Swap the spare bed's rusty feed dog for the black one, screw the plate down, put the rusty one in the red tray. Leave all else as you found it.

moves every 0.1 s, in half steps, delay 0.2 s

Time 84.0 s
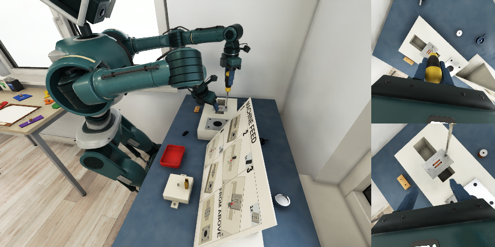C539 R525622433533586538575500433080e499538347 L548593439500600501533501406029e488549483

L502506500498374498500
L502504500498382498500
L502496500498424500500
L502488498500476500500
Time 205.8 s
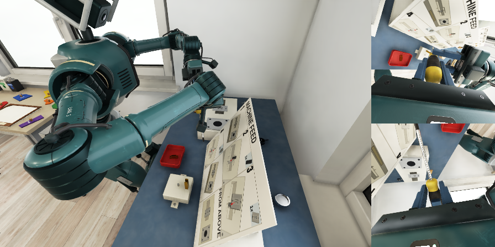C539 R508586375493571570400500490028e455549288 L507581378508570429507429430029e487552490

hold
hold
L502500500500500500526
R500500500
L500500500
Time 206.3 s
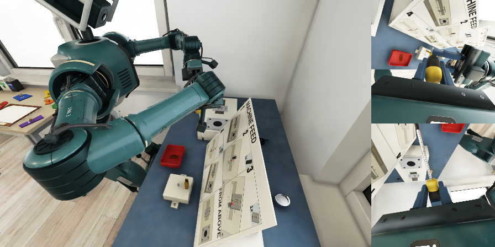C539 R508586375493571570400500490027e455549288 L507581378507570429507429430030e487552490

hold
hold
hold
L499488512
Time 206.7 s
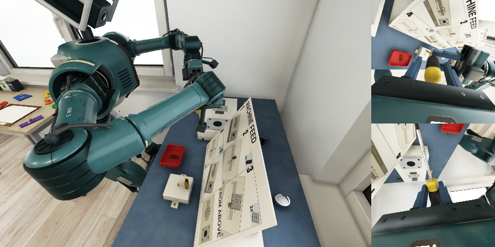C539 R508586375493571570401500490027e455549288 L508580378507571429507429430055e487552490

L498466534
L496446553500500498500
L492442559
L493454545
L496478521
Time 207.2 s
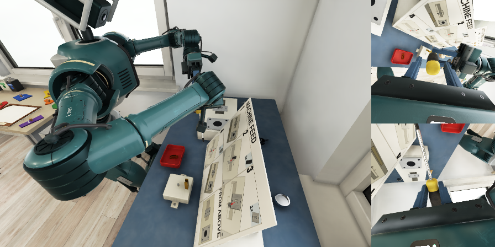C539 R508586375493571570401500490027e455549288 L507574384508570429507429430055e485550495

L500494504
hold
hold
E491500
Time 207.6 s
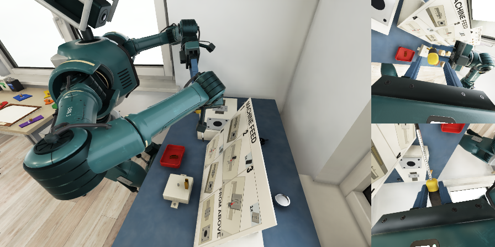C539 R508586375493571570400500490027e455549288 L506568390508570429507429430055e484547500

E468500
E438500
E415500
E412500
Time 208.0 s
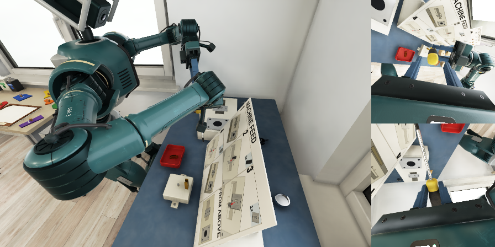C539 R508586375493571570400500490027e455549288 L506568390508570429507429430055e484547500

E431500
hold
hold
hold
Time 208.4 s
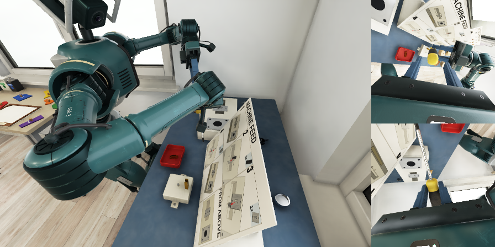C539 R508586375493571570400500490027e455549288 L506568390508570429507429430055e484547500

hold
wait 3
B500500502
B500500509
B500500519
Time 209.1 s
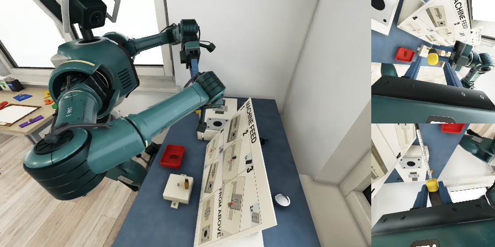C539 R508586375493571570401500490027e455549288 L506568390508570429507429430055e484547500

B500500530
B500501540
B501501549
B501501557
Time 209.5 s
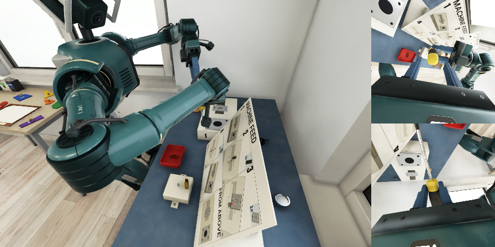C539 R510586382488571570401500484027e461549290 L508568397512570430511429430055e479547503

B500500564
B500500570
B500501576
B501501580
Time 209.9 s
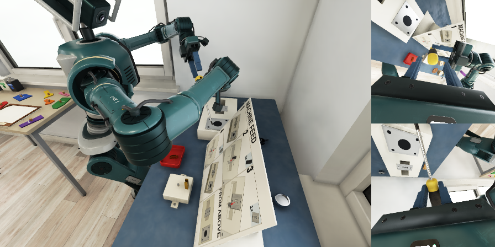C539 R514586400476571567406500467027e480549301 L509568415524570433523429433055e464547514

B501501583
B501501584
B500501585
B500501584
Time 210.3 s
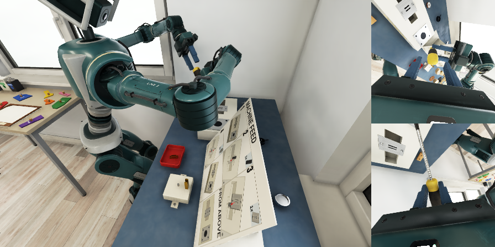C539 R515586426462571560416500446027e504549321 L507568439539570441538429440055e440547526

B500501582
B501501578
B501500574
B501500568
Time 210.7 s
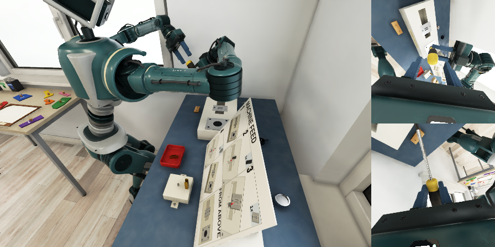C539 R508586453449571549431500428027e523549348 L497568463552570452551429451055e412547531

B500500562
B500501554
B500501545
B500501535
